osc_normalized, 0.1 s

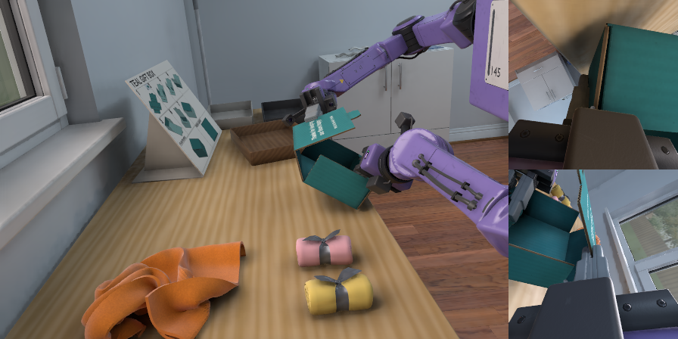R 455 -178 931, 21 98 -4, 29 -2 96, 2. L 370 -87 824, 30 -83 -48, 81 -4 58, 14. Base. Camera 535 733 1172, 6 -93 -35, -99 -3 -11

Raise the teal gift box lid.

[0.024, 0.002, -0.017, -0.010, -0.017, -0.001, 0.99, 0.000, 0.000, 0.000, 0.000, 0.000, 0.000, 1.00, 0.000, 0.000, 0.000]
